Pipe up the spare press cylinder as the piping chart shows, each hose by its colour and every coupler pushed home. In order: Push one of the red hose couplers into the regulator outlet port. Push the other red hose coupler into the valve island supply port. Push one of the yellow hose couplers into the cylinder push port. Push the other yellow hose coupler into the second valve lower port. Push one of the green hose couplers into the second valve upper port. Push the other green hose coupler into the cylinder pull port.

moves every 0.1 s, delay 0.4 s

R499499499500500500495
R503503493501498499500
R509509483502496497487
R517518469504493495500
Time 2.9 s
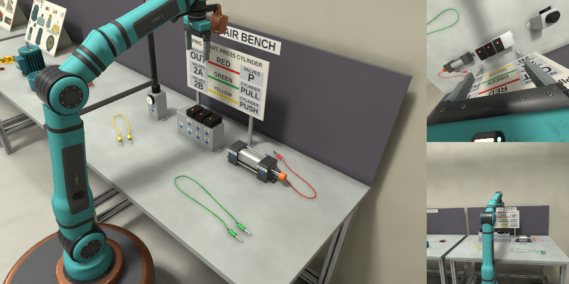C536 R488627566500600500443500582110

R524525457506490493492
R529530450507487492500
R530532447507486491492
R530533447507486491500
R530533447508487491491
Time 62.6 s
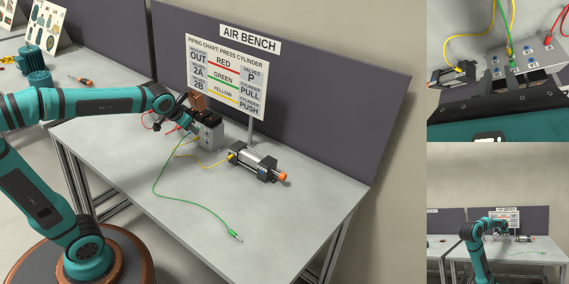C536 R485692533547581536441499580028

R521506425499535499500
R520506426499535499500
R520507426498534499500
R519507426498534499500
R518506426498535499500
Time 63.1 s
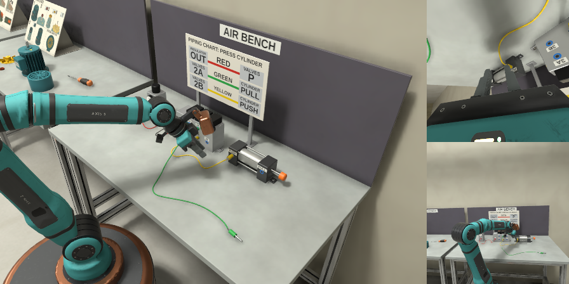C536 R496695501559580508488499599032

R518506426498535499500
R517506427498534499500
R517508431498532500500
R514514445499524500500
R512519462499515500500
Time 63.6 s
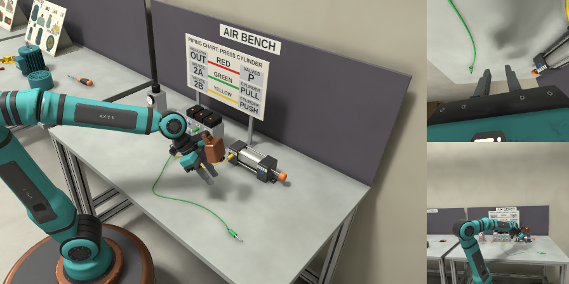C536 R505698468556580477539499592031

R508519479
R505514490
R502508496499501500500
R501504498
hold
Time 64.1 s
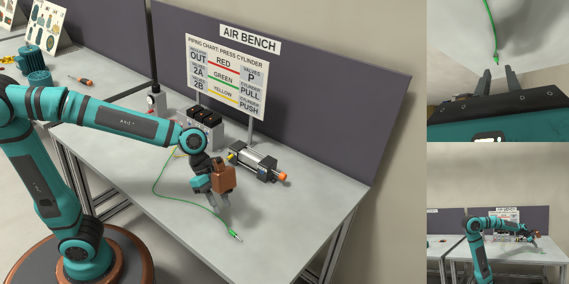C536 R513704440541579455574499567031

hold
hold
hold
hold
hold
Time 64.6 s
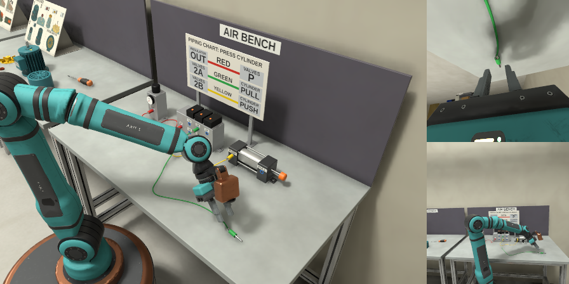C536 R514708438541579454575500566031

R499499501
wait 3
R503507496
R507515492500501499500
R510521489
R509521489
R507518490500500500500
R505513492
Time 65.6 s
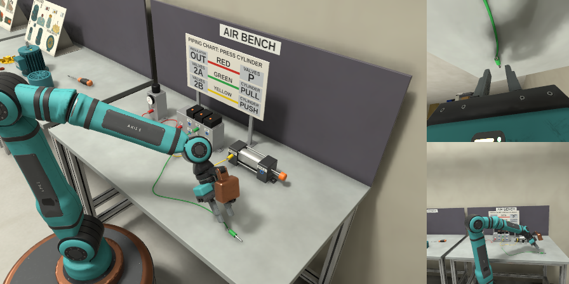C536 R515710438541579454575500566031

R503508495
R502505497
hold
hold
hold
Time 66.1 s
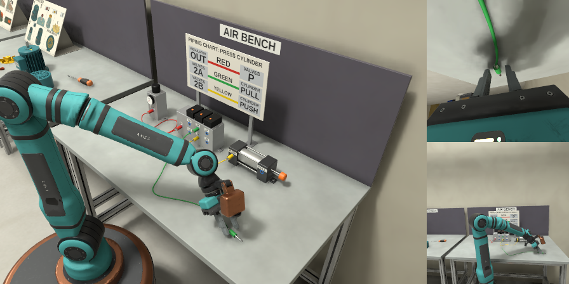C536 R519718434541579454575500566031

R499499500500500500468
hold
hold
hold
hold
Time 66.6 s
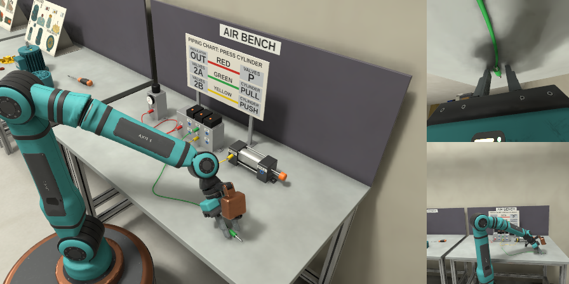C536 R519719433541579454575500566028

hold
R499485500
R500472503500496500500
R503469514500484500500
R506478527500471500500
R508488534500464499500
R508493536500462499500
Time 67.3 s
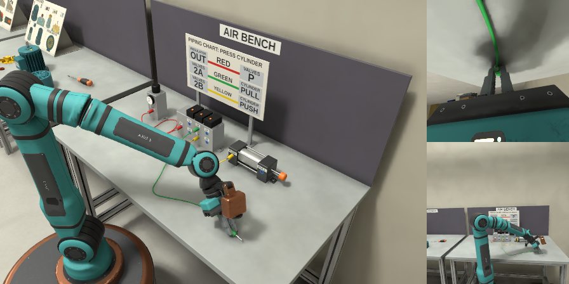C536 R520715433541579454575500567013

R507496535501464499500
R506496533501466499500
R505497532501467499500
R504497531501467500500
R504497531501467500500
